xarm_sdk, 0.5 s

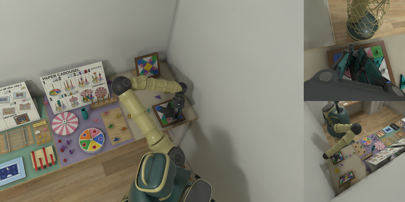R 191 -589 847, -22 45 -86, 90 44 0, 15. Base. Camera 63 311 2452, 18 -49 -85, -87 -49 10
arm.set_servo_cartesian([191.3, -589.3, 847.4, -179.8, -30.2, 116.1])
arm.set_gripper_position(116)
base.move(0.0, 0.0, 0.0)

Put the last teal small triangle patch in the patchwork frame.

arm.set_servo_cartesian([190.7, -590.1, 854.8, -179.8, -30.2, 116.1])
arm.set_gripper_position(141)
base.move(0.2, 0.0, 0.0)
